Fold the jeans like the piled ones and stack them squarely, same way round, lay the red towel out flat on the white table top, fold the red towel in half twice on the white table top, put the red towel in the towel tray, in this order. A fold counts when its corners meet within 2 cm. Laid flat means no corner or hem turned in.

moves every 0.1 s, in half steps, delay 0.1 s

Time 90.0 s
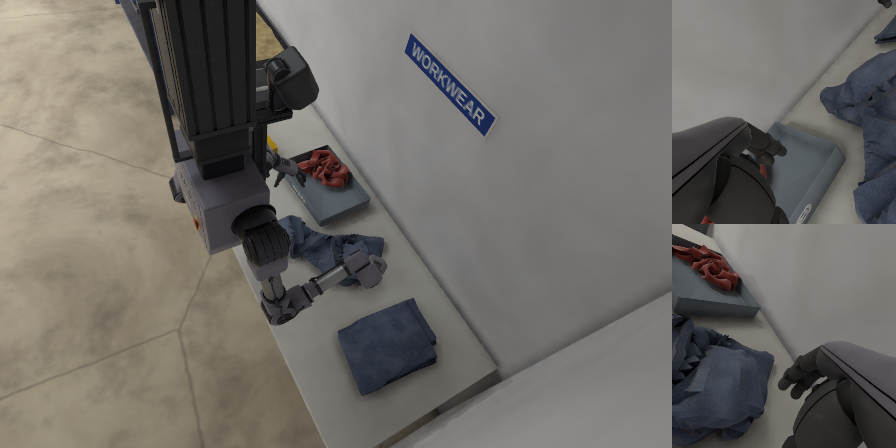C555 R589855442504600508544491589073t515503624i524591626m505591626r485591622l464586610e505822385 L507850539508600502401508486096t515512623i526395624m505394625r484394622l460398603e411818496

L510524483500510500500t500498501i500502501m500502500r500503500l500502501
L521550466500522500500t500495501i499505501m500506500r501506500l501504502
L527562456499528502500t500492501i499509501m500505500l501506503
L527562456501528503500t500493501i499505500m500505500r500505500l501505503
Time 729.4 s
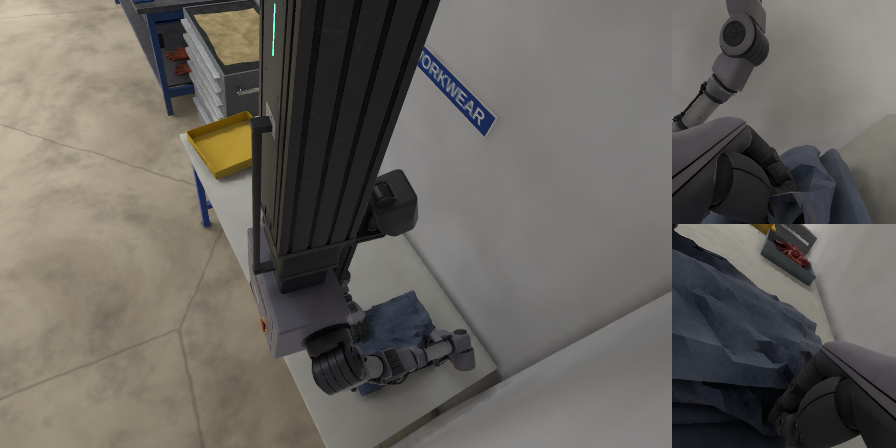C555 R656888382499600501481499598000t513547622i521550625m505551625r489547622l472548610e590816340 L582887386534573441466568565000t514451622i521446625m505451625r489455620l472452609e493833407

hold
hold
R499508487
hold
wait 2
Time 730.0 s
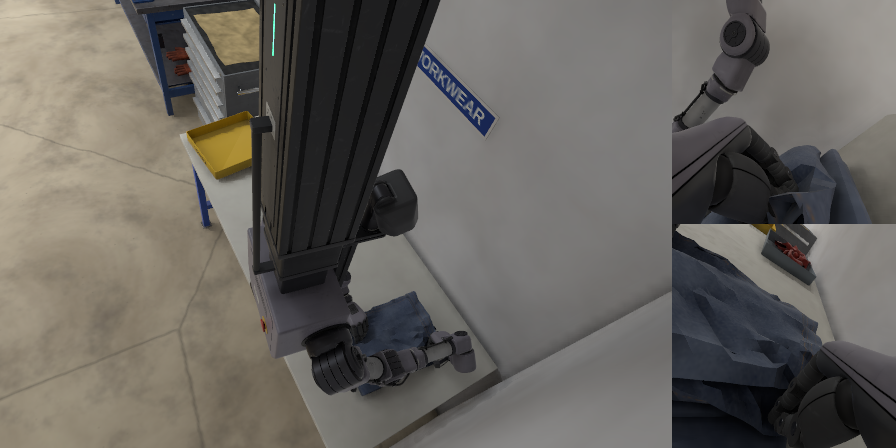C555 R656888381499600501481499598000t513547622i521550625m505551625r489547622l472548610e590817339 L582887385534573441466568565000t514451622i521446625m505451625r489455620l472452609e493833406

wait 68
R500508483 L499508487496502500500
R501510479 L499508485494504500500
R503510475 L500508483494506500500
R502510473 L501508481494506500500
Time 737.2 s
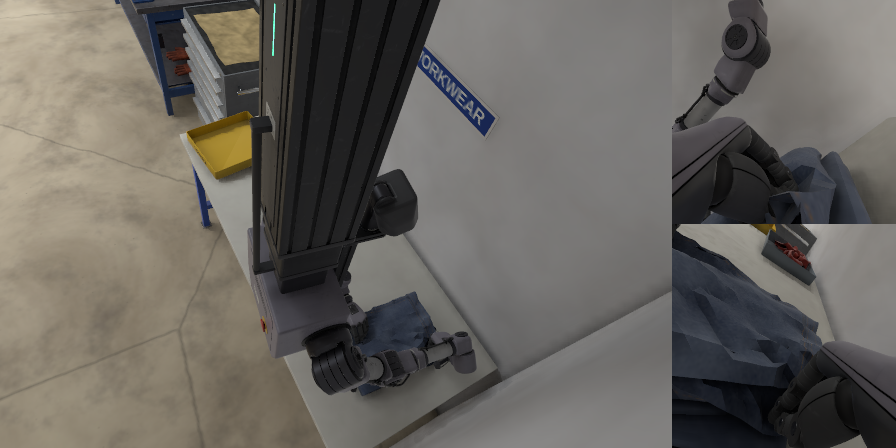C555 R656888380499600501481499598000t513547622i521550626m505551625r489547622l472548610e590817338 L582887385533571439468570564000t514451622i521446625m505451625r489455620l472452609e494833407

R502510473 L501508481492504499500
R501512475 L501508481492504499500
R502512473 L501508481492506499500
R502512473 L501508481493506497500
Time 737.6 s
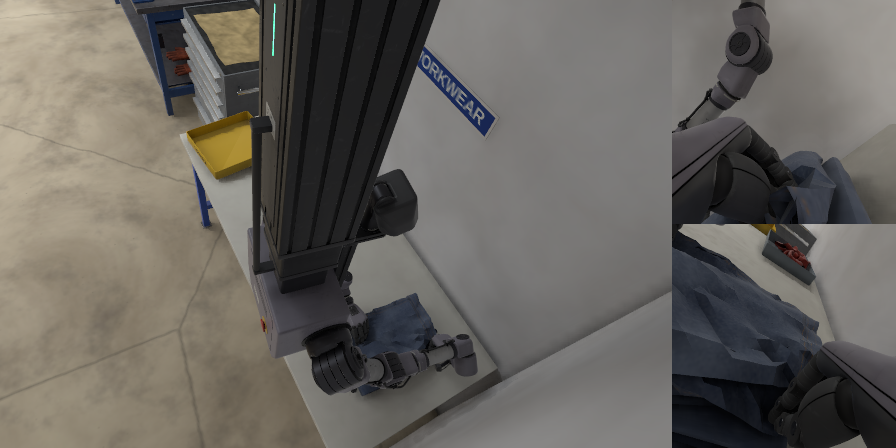C555 R657888378499600501481498598000t513547622i521550626m505551625r489547622l472548610e591817337 L582887383533568435471573562000t514451622i521446625m505451625r489455620l472452609e496833408

R502512471t507528484 L501508479492504499500
R502512473 L501506481492504499500
R502512471 L501506481492506499500
R502514473 L501508481494506500500
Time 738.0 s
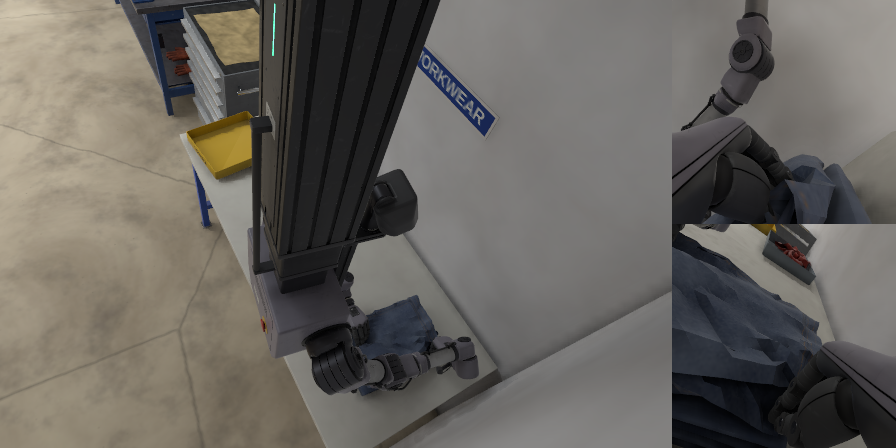C555 R658888376499600501481498598000t513547622i521551626m505551625r489547622l472548610e591817336 L583887382533564431474577559000t514451622i521446625m505451625r489455620l472452609e498834409

R501514475 L500506483
hold
hold
hold
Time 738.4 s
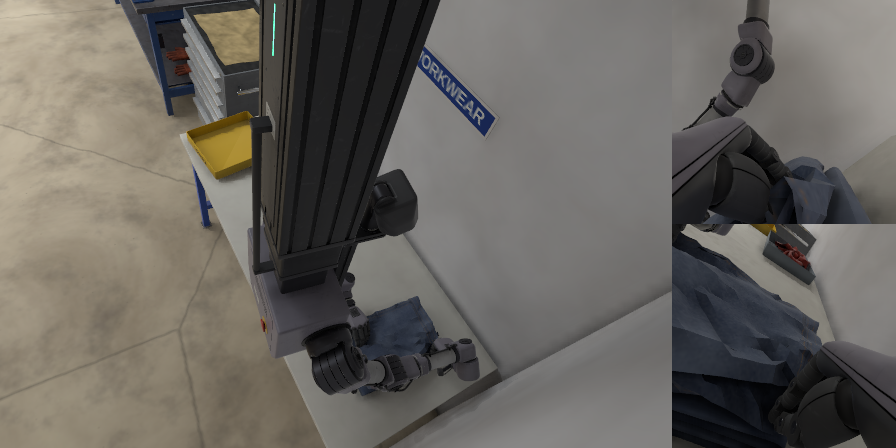C555 R658888374499600502481498598000t513547622i521551626m505551625r489547622l472548610e592816335 L583887381532563429476578558000t514451622i521446625m505451625r489455620l472452609e500834410

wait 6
R497504484 L498498489
R497496484 L497490490
R496488488 L496482492
R499480497 L499478497498500499500
R499478502 L499478502
